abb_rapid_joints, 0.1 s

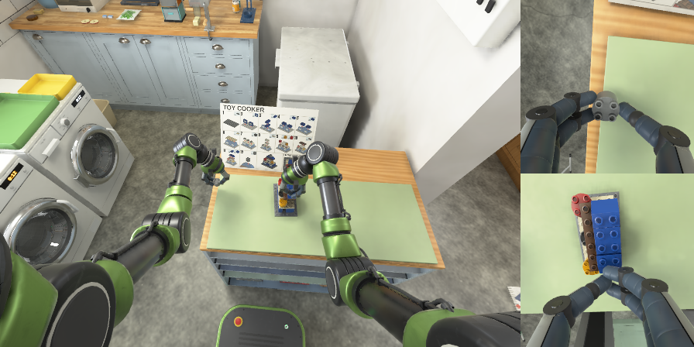R joints -10 17 86 39 -98 102, 557 -71 152, -1 -2 -100, 10 -100 2, 0, tips 0 -3 144, 12 4 146, -12 5 145. L joints 9 28 58 39 -92 81, 626 241 80, 0 0 -100, 3 -100 -1, 24, tips 0 21 145, 12 -21 147, -12 -19 147. Torso joints 820. Base. Camera 107 7 934, 56 5 -83, 9 -100 0
T_ROB_R: MoveAbsJ [-9.7,17.2,86.3,39.5,-98.1,102.0], vmax, fine, tool0;
T_ROB_R: g_MoveTo 0.0;
T_ROB_R: Set_thumb [0.0,-3.2,144.3];
T_ROB_R: Set_index [11.5,3.6,146.2];
T_ROB_R: Set_middle [-11.5,4.7,145.5];
T_ROB_L: MoveAbsJ [9.3,28.0,57.6,39.3,-91.6,81.2], vmax, fine, tool0;
T_ROB_L: g_MoveTo 23.8;
T_ROB_L: Set_thumb [0.0,20.7,145.4];
T_ROB_L: Set_index [11.5,-20.9,146.7];
T_ROB_L: Set_middle [-11.5,-19.5,146.7];
Set_torso [820.1];
Set_base [0.0,0.0,0.0];

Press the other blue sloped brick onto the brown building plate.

T_ROB_R: MoveAbsJ [-9.8,17.2,86.1,39.5,-97.9,102.0], vmax, fine, tool0;
T_ROB_R: Set_thumb [0.0,16.7,132.1];
T_ROB_R: Set_index [11.5,-13.7,137.3];
T_ROB_R: Set_middle [-11.5,-10.5,137.8];
T_ROB_L: g_MoveTo 9.2;
T_ROB_L: Set_thumb [0.0,13.6,143.2];
T_ROB_L: Set_index [11.5,-13.1,144.2];
T_ROB_L: Set_middle [-11.5,-13.8,144.8];
Set_base [-0.1,0.0,0.0];
